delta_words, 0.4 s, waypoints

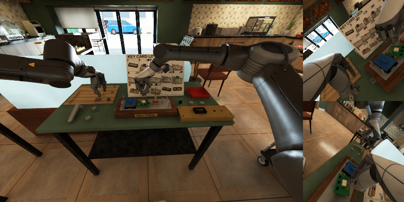R -45 321 482, 0 100 0, -100 1 -10, 0, tips 17 43 134, 18 55 135, 7 47 75, -11 44 67. L -262 291 453, 0 100 0, -13 0 -99, 20, tips 14 -25 134, 16 -75 136, 7 -47 80, -11 -43 71. Base. Camera 444, 0 62 79, 100 0 0

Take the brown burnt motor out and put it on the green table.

R left 2 down 11 near 8 ccw 16 tipright 2 open 15t497486500i499518500m500500505r500500505 L right 0 close 1t500500500i499499500m500500500r500500499
